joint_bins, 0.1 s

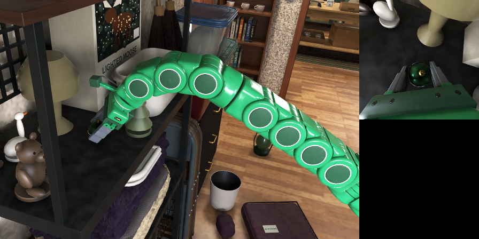R joints -10 18 0 2 -2 26 161, 949 151 1234, 62 8 -78, 41 -88 23, 55. Camera 522 829 1734, 23 -83 -50, -95 -31 7

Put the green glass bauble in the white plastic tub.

128 128 128 127 128 129 128 146
